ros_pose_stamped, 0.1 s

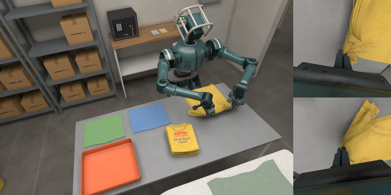R 515 -76 873, -12 26 -96, -99 -4 11, 3. L 510 132 873, -12 8 -99, -99 -3 12, 3. Base. Camera 1193 -639 1818, -72 14 -68, 27 96 -9
right_pose: {position: {x: 0.5146, y: -0.0764, z: 0.8735}, orientation: {x: -0.708, y: 0.691, z: 0.137, w: 0.053}}
right_gripper: {position: 0.0025}
left_pose: {position: {x: 0.5096, y: 0.1324, z: 0.8733}, orientation: {x: 0.714, y: -0.696, z: -0.073, w: 0.013}}
left_gripper: {position: 0.0026}
base: {forward: 0.0000, left: 0.0000, turn_left: 0.000}

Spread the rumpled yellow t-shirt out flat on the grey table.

right_pose: {position: {x: 0.5317, y: -0.0753, z: 0.8655}, orientation: {x: -0.708, y: 0.690, z: 0.147, w: 0.036}}
right_gripper: {position: 0.0004}
left_pose: {position: {x: 0.5257, y: 0.1318, z: 0.8643}, orientation: {x: 0.713, y: -0.696, z: -0.082, w: 0.029}}
left_gripper: {position: 0.0000}
